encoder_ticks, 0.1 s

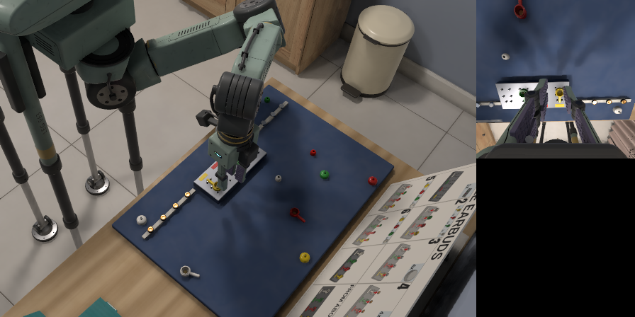R joints -55 109 61 112 -120 -109 -63, 606 -38 83, 0 0 -100, -5 -100 0, 27. Torso joints 604. Base. Camera 932 -541 1006, -30 49 -82, 78 62 8
1423,3283,2737,3317,687,812,1327,27,604,0,0,2048

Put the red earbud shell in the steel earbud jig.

1434,3289,2765,3247,716,805,1399,27,605,0,0,2048
